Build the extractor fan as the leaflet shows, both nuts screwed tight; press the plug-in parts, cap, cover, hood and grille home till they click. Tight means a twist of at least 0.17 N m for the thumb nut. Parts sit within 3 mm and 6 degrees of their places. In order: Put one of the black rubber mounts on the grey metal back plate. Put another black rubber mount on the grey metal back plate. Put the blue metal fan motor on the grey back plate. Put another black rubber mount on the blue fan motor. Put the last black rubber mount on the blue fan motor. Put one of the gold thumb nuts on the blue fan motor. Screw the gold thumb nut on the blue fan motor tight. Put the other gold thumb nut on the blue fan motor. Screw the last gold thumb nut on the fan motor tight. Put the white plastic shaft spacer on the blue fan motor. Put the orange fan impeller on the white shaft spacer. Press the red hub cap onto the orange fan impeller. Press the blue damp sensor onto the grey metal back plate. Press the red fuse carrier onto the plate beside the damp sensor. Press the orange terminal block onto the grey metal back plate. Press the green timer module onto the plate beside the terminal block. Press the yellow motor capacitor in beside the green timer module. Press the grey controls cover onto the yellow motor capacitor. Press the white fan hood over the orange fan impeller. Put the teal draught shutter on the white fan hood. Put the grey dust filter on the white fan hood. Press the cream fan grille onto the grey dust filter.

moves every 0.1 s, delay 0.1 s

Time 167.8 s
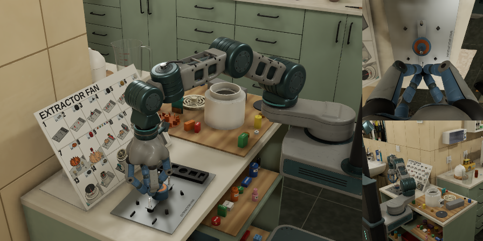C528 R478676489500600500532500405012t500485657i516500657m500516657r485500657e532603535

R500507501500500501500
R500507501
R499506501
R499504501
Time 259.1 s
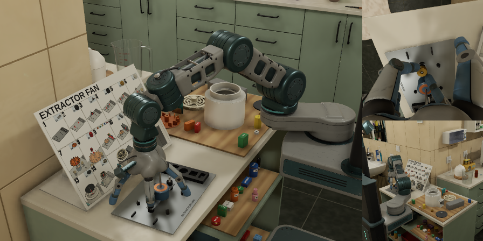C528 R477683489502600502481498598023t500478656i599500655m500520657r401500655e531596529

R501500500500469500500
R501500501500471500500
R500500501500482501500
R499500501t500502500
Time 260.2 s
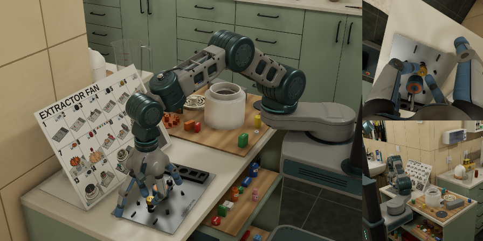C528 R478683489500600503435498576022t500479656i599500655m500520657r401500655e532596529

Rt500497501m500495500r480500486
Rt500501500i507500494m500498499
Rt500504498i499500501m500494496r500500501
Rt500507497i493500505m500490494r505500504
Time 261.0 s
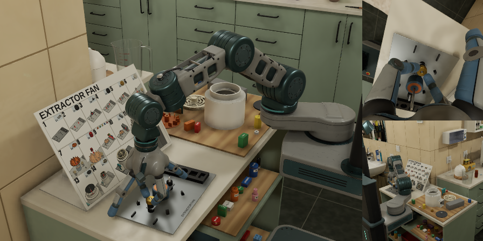C528 R477683489500600503436498577019t500478656i616500644m500516657r383500644e532596529

Ri494500504r507500505
Ri494500504r507500505
Ri495500503r507500504
Ri495500503r507500504
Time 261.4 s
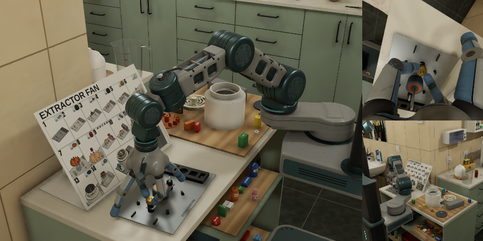C528 R477683489500600503436498577019t500478656i609500649m500516657r391500650e532596529

Ri495500503r508500504
Rr507500504
Ri496500503
Ri496500503
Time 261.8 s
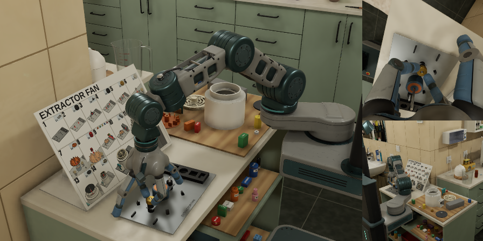C528 R477683489500600503436498577019t500479656i603500652m500516657r400500654e532596529

Ri495500503
R500500500
hold
hold
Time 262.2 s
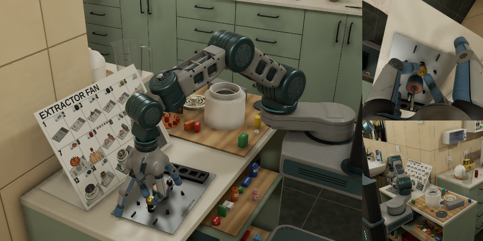C528 R477683489500600503436498577019t500479656i598500656m500516657r402500656e532596529

hold
R500500500500507500500
R500500500500519499500
R501500500500528499500
R500500500500531500500
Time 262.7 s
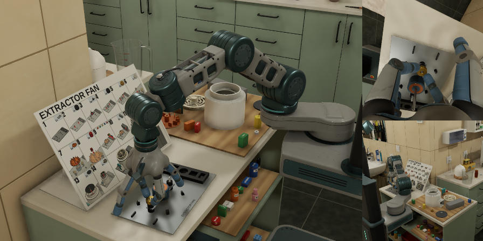C528 R477683489501600503446498584019t500479656i598500656m500516657r402500656e531596529

R500500500500531500500
R500500500500530500500
R500500500500530500500
R500500500500531500500
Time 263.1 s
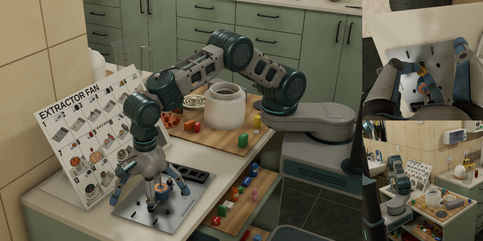C528 R478683489503600502489498599019t500479656i598500656m500516657r402500656e531596529

R500500500500531500500
R499500500500524500500
R499500500500512500500
hold
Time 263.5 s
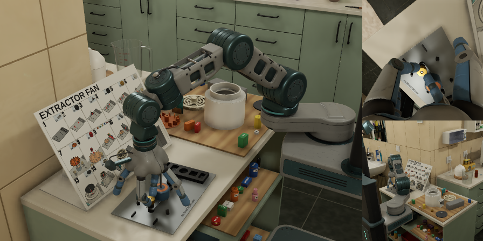C528 R478683489504600501531498595018t500479656i598500656m500516657r402500656e531595529

Rt500502499i502500499m500494497r498500499
Ri505500497r494500497
R500500500500500500500t500501500i503500499m500497499r497500499
Rt500501500i498500501m500499500r502500501
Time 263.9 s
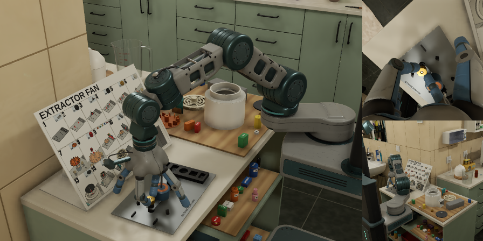C528 R478683489504600501534498594019t500479656i601500654m500517657r399500654e531595529

Rt500498500m500502500
hold
hold
hold
Rt500503500
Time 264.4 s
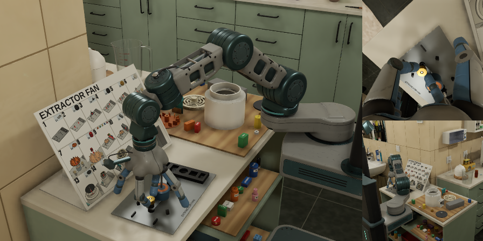C528 R478683489504600501534498594023t500477656i598500656m500519657r402500656e531595529

hold
hold
Rm500500499
Rt500502499
hold
hold
Rt500502499
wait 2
R500500501500493500500t500502499
R500500500500481500500
R500500500500472500500t500503499m500499501
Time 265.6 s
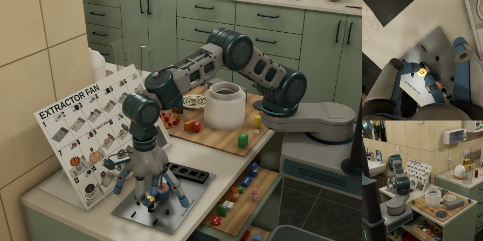C528 R478683489504600501530498595021t500479656i598500656m500519656r402500656e531595529

R501500500500469500500
R501500500500469500500
R501500500500469500500
R501500501500469500500
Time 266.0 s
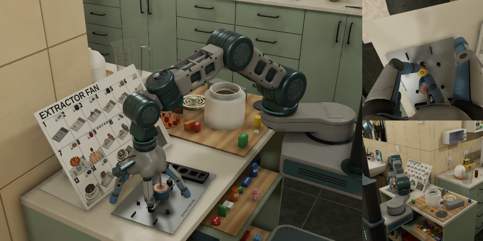C528 R478683489503600502487498599020t500480656i598500656m500519657r402500656e531595528

R501500501500469500500m500499499
R500500500500469500500
R499500500500476500500
hold
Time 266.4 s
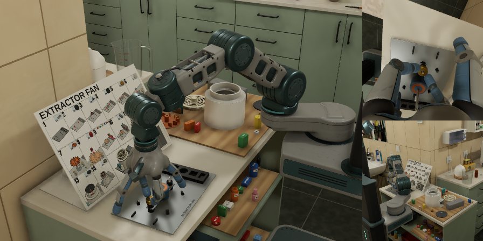C528 R478683489502600503444498583020t500480656i598500656m500519657r402500656e532596528

R500500500500498501500t500501500m500499499
hold
R500500501
hold
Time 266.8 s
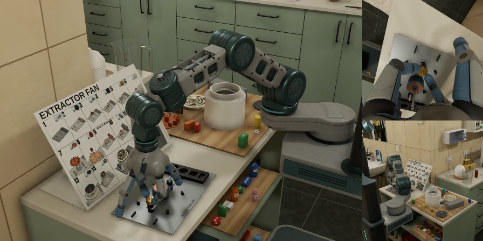C528 R478683489500600503436498577020t500480656i598500656m500519657r402500656e532596528

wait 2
Rt500497501i526500482m500497501r474500482
hold
Rt500498501m500501500
Rt500503499i506500495m500497498r494500495
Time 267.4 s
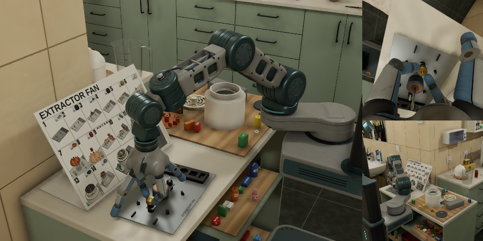C528 R478683489500600503436498577021t500478657i616500645m500518657r384500645e532595528

R500500499t500505499i498500502m500495497r504500503
Rt500505498
Ri495500504r505500504
Ri493500505r504500504
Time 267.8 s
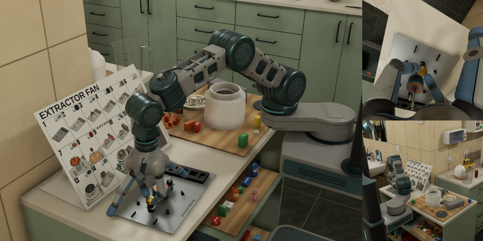C528 R478683489501600503436498577019t500479657i620500641m500517656r381500642e532596528

Ri493500505r504500503
Rr507500505
Ri497500503r504500503
Ri497500503r504500503
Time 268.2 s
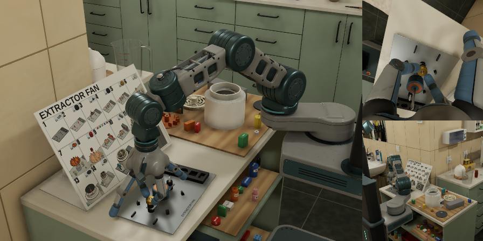C528 R478683489501600503436498577019t500480656i613500646m500517656r386500647e532596528

hold
hold
Ri502500499m500495498
hold
Ri503500498
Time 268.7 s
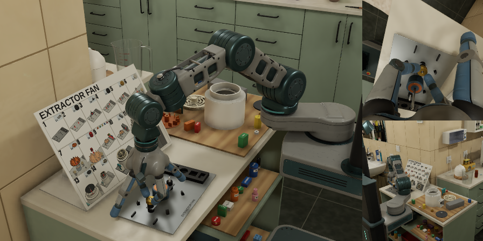C528 R478683489500600503436498577018t500480656i612500648m500517656r390500649e532596528

Ri503500497
hold
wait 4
R500500500500508500500
R500500500500524500500
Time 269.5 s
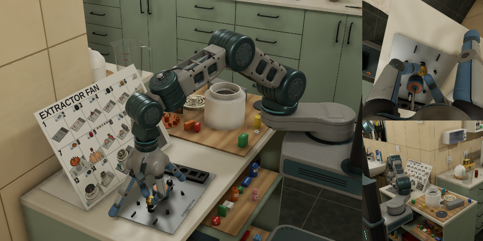C528 R478683489501600503437498578018t500480656i615500646m500517656r390500649e532596528

R500501500500536499500
R500501500500539499500
R500500500500539500500
R500500500500539500500
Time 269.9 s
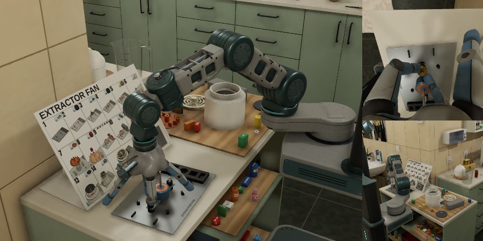C528 R478683489503600503483498599016t500481656i615500646m500516656r390500649e531595528

R500500500500530500500
R500501501500515500500
hold
hold
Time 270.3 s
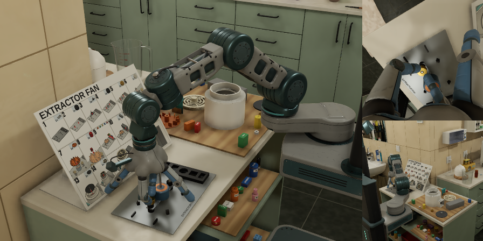C528 R478683489503600501519498598015t500481655i615500646m500516656r390500649e531594528

Rt500501500m500497499e501497497
Rm500499500
Rt500499500m500501500
R500501500t500497500m500503500
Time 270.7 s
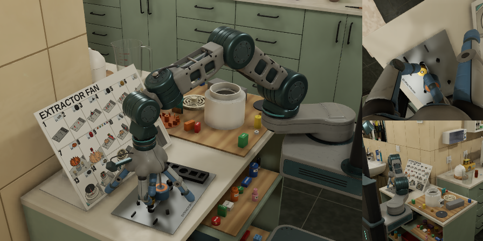C528 R478682489503600501519498598016t500481656i615500646m500516656r390500649e531593527

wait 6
Rt500502500
hold
hold
hold
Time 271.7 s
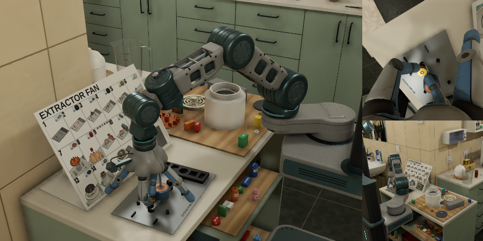C528 R478683489503600501518498598020t500479656i615500646m500519656r390500649e531593527

R501500500500494501500t500497500i501500499m500506500r498500499
R501500500499488501500t500495501i505500496m500507501r492500494
R501500501499485501500t500494501i506500495m500507501r490500492
R500500501499485501500i506500495
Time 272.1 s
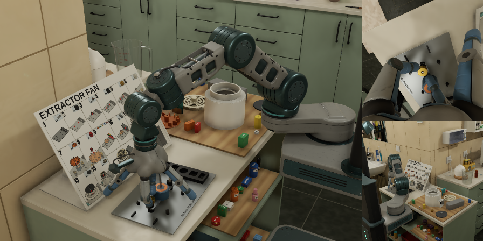C528 R478683489502600501507499600029t500476656i618500644m500524656r386500646e532593527

R501500500499485501500i505500496r493500494
R500500500499485501500r495500496
R500500501499485501500i502500498m500501500
R500500500500484501500r498500498
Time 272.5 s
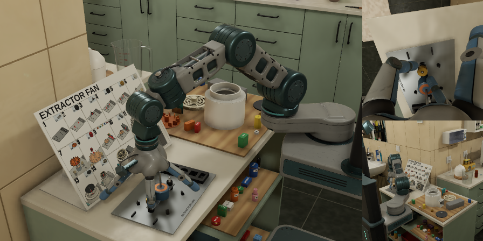C528 R478683489500600500484500599035t500473657i623500639m500527657r377500639e532592528

R500500500500483500500
R500500500500482500500
R500501501500483500500
R501501501500483500500
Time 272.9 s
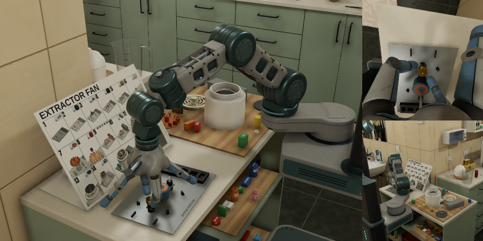C528 R478683489500600500459500591035t500473657i624500639m500527657r376500638e532593529

R500500500500483500500
R500500500500483500500
R500500500500483500500
R500500500500483500500
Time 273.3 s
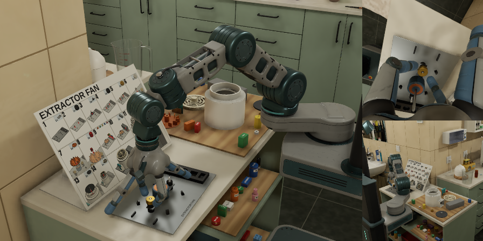C528 R478683489500600500437500578035t500473657i624500639m500527657r376500638e532593529

R500500500500483500500
R501501500500483500500
R501501500500483500500
R500500500500483500500
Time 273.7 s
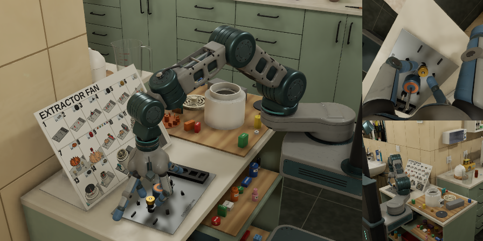C528 R478684489500600500419500559035t500473657i624500639m500527657r376500638e532593529

R499500500500483500500
R500500500500483500500
R500500500500483500500
R500500500500483500500
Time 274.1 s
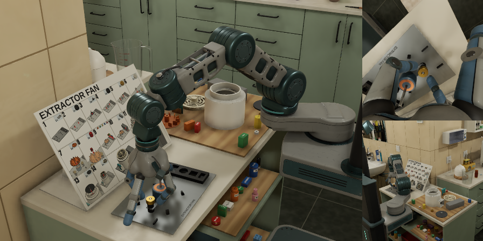C528 R478684489500600500407500536035t500473657i624500639m500527657r376500638e532594530

R500501500500484500500
R500501501500484500500
R500501501500484500500
R500500500500484500500
